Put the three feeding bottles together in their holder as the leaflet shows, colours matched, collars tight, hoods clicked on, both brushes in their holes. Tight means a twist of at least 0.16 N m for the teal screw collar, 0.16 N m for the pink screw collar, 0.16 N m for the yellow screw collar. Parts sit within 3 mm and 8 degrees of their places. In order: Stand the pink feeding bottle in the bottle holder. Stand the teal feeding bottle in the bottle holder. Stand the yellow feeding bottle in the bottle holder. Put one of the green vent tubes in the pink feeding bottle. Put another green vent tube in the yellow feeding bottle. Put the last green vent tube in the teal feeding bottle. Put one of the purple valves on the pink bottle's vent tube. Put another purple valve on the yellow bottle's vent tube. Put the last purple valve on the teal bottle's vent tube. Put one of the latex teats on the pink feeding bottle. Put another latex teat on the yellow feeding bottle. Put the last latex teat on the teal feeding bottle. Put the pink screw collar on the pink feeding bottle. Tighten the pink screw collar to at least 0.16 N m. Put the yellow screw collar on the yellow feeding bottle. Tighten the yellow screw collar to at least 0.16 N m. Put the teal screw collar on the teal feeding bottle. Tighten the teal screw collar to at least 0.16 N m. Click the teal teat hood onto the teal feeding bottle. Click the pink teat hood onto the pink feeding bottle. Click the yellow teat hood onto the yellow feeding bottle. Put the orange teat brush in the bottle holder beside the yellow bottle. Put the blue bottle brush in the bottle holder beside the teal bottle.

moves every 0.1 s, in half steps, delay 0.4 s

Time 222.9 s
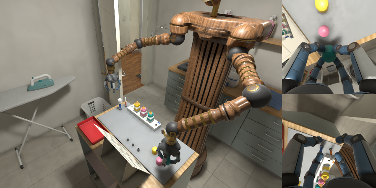C535 R435713582500600500595500532062t500459679i541500678m500541679r459500679e499623664 L547724404499600499552501585039t500529678i529500678m500470678r470500678e633591396

L488446581501514498500
L484466590502514501500
L482484596502514501500
L482496598501512498500
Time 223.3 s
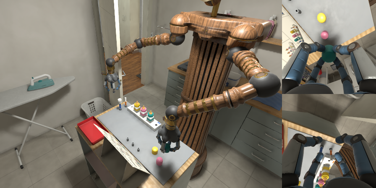C535 R435713582500600500595500532062t500459679i541500678m500541679r459500679e499623664 L545706413500600499559501581039t500529678i529500678m500470678r470500678e633580397

L483500600501512498500
L485500601502514501500
L485500601502514501500
L487498601502514501500
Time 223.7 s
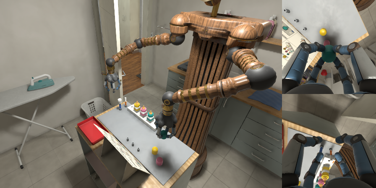C535 R435713582500600500595500532062t500459679i541500678m500541679r459500679e499623664 L541698435500600499569501573039t500529678i529501678m500470678r470500678e622575401

L485498599502514501500
L483498598500514500500
L483498598500514500500
L485500599502512501500t500486493m499519491r520501491
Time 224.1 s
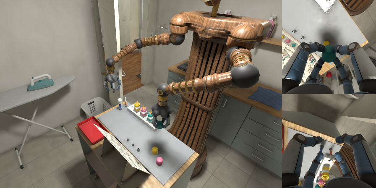C535 R435713582500600500595500532062t500459679i541500678m500541679r459500679e499623664 L536699458500600500576500566039t500529678i530501678m500470678r470500678e609576406

L487508600502512501500
L488518598500514500500
L487528595500514500500
L487540589501514503500
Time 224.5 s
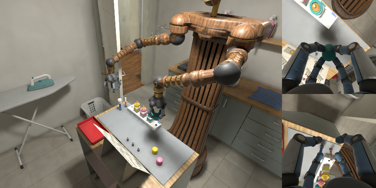C535 R435713582500600500595500532062t500459679i541500678m500541679r459500679e499623664 L533699477500600500581500558039t500529678i529501678m501470678r470499678e598578413

L487552583501514503500
L491556560502514501500
L497556531502514501500
L504544508501510503500m499519491r520502490
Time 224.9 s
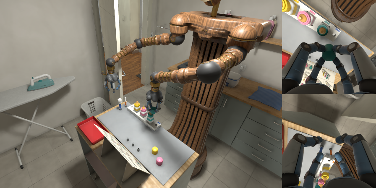C535 R435713582500600500595500532062t500459679i541500678m500541679r459500679e498623664 L528704501501600500588499548039t500529678i529500678m500470678r470500678e580585428

L504524499
L503508497
L503502499
hold
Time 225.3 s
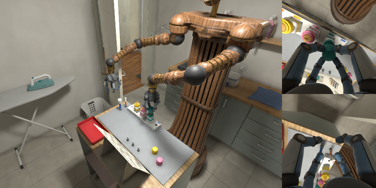C535 R435713582500600500595500532062t500459679i541500678m500541679r459500679e498623664 L526715512501600500592499540039t500529678i529500678m500470678r470500678e573593435

hold
hold
L503498497
L500500494
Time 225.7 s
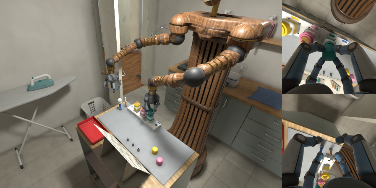C535 R435713582500600500595500532062t500459679i541500678m500541679r459500679e499623664 L526719512500600500592500538039t500529678i529500678m500470678r470500678e573595435

L499502491
L502504494
L503508497
L503510499
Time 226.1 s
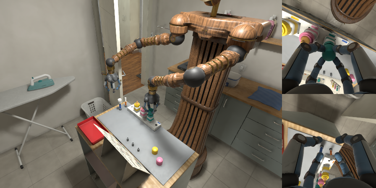C535 R435713582500600500595500532062t500459679i541500678m500541679r459500679e499623664 L526719512500600500592500538039t500529678i529500678m500470678r470500678e573595435

L503510499
L503512499498500499500
L503514499
L503498497
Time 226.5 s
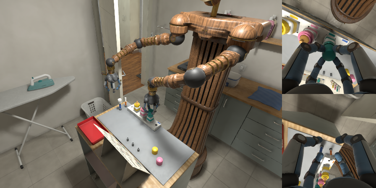C535 R435713582500600500595500532062t500459679i541500678m500541679r459500679e499623664 L526720511500600501592500538039t500529678i529500678m500470678r470500678e574596434

Li480500490m500520490r520500490
L503500499501500503500
hold
hold
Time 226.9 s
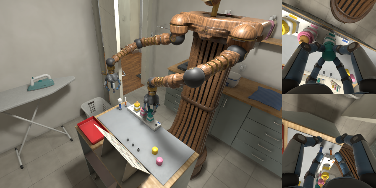C535 R435713582500600500595500532062t500459679i541500678m500541679r459500679e498623663 L526720511500600500592500538039t500529678i529500678m500470678r471500678e573596435

L504500501
Lt500492496i489500495m500512495r511500495
L503500499t500499500i499500500m500501500r501500500
Lt500501500i501500500m500499500r499500500
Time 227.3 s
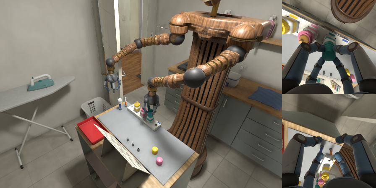C535 R435713582500600500595500532062t500459679i541500678m500541679r459500679e498623663 L526720511500600500592500538039t500529678i529500678m500470678r470500678e574596435

L503500499500500500500t500501500i501500500m500499500r499500500
Lt500502500i502500500m500498500r498500500
Lt500502500i502500500m500498500r498500500
Lt500508500i508500500m500492500r492500500
Lm500493500
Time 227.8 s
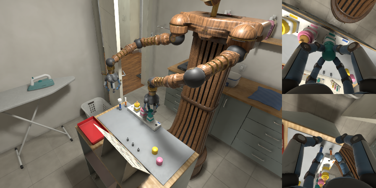C535 R435713582500600500595500532062t500459679i541500678m500541679r459500679e498623664 L526720511500600500592500538042t500530679i531500678m500469679r469500678e574596435

hold
hold
hold
hold
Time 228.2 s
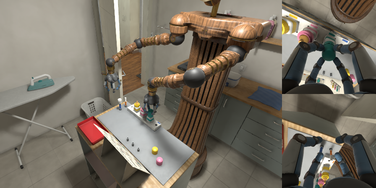C535 R435713582500600500595500532062t500459679i541500678m500541679r459500679e498623664 L525720511500600500592500538049t500534679i534500678m500466678r466500678e574596435

L504486499500498500500
L503460497500494500500
L504444478500490500500
L510450442500488500500
L514464414500486500500
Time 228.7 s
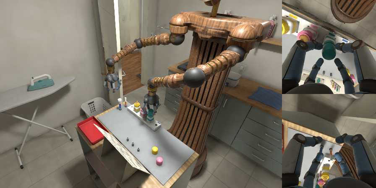C535 R435713582500600500595500532062t500459679i541500678m500541679r459500679e499623664 L526720511500600500592500539059t500539679i540500678m500460679r460500678e574595435

L515478401500486500500
L514488397500488500500
L515494399500488500500
L517498402498488499500
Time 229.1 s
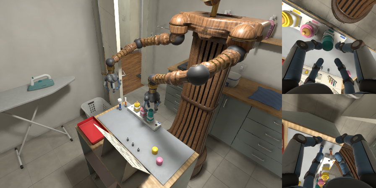C535 R435713582500600500595500532062t500459679i541500678m500541679r459500679e498623664 L527710502500600500589500546059t500539679i540500678m500460679r460500678e581587426

L517500402498488499500
L517504402500488500500
L515512401500488500500
L515522406500488500500
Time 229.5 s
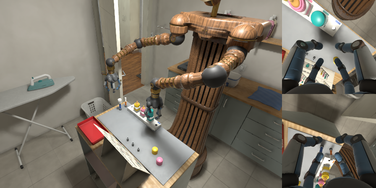C535 R435713582500600500595500532062t500459679i541500678m500541679r459500679e499623664 L529707482499600500585500553059t500539679i540500678m500460679r460500678e592584417

L514532407500488500500
L513542411498488499500
L513554417498488499500
L512560421499488502500
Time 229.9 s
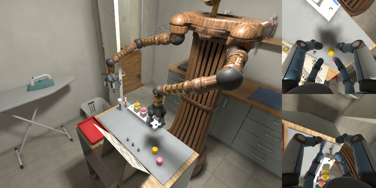C535 R435713582500600500595500532062t500459679i541500678m500541679r459500679e499623664 L532709460500600500579500561059t500539679i540500678m500460679r460500678e604583408

L513562424499488502500
L513562424499488502500
L513564424497488501500
L513558428497486501500
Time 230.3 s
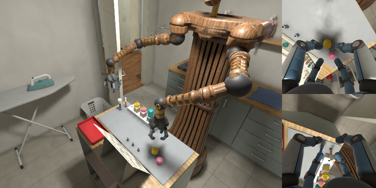C535 R435713582500600500595500532062t500459679i541500678m500541679r459500679e499623664 L535720439501600500573499569059t500539679i540500678m500460679r460500678e614591403

L510546444499488502500
L507532462499490502500
L506514483
hold
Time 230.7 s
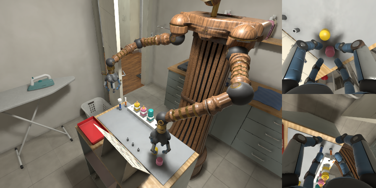C535 R435713582500600500595500532062t500459679i541500678m500541679r459500679e499623664 L537735421501600500566499575059t500539679i540500678m500460679r460500678e618601402

hold
L502498501
L502502501
L503508503
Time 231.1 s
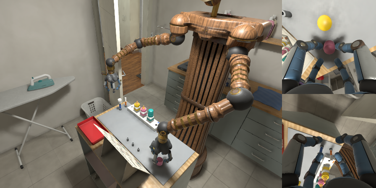C535 R435713582500600500595500532062t500459679i541500678m500541679r459500679e499623664 L538741414500600500561500579059t500539679i540500678m500460679r460500678e619605402

L505518504
L506528502
L504536501
L502538501
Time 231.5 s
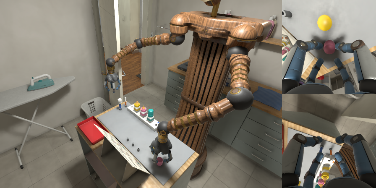C535 R435713582500600500595500532062t500459679i541500678m500541679r459500679e499623664 L538741414500600500561500579059t500539679i540500678m500460679r460500678e619605402

L504532501
hold
hold
hold
